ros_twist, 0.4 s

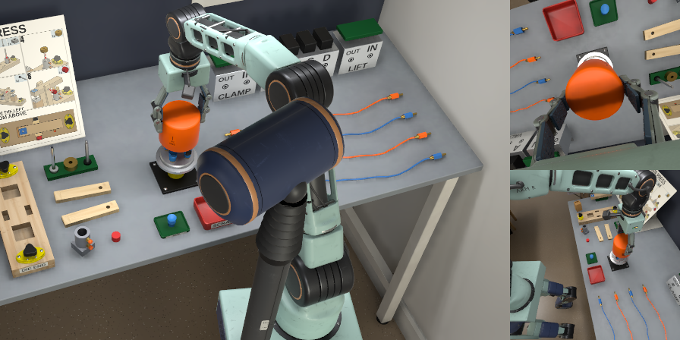R 502 202 1037, 0 0 -100, -25 97 0, 89. Base. Camera -798 423 2427, 62 -20 -76, -17 -98 12

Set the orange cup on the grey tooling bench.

twist: {linear: {x: 0.181, y: -0.076, z: 0.032}, angular: {x: 0.00, y: 0.00, z: 0.00}}
gripper: {position: 0.079}
cmd_vel: {linear: {x: 0.000, y: 0.000}, angular: {z: 0.000}}
